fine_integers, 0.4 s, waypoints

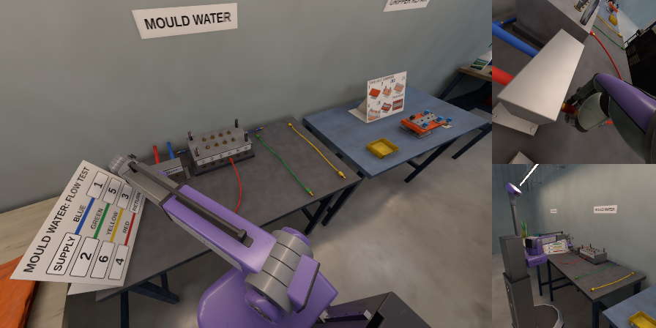R 683 139 65, 11 11 -99, -33 -93 -14, 12, tips 13 32 123, 24 60 122, 5 58 123, -8 29 63, -17 28 70. Base. Camera 19 125 808, 53 -40 -75, -60 -80 0
68271,13872,6542,-29684,5226,-1347,1193,1306,3206,12275,2383,5958,12230,512,5840,12283,-755,2933,6326,-1749,2804,6952,0,0,0

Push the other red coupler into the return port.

69081,13939,6669,-29805,4471,-1282,0,1615,4801,11734,2292,5425,12044,504,4716,11735,-788,2937,6273,-1645,2836,7008,-1,-5,-1
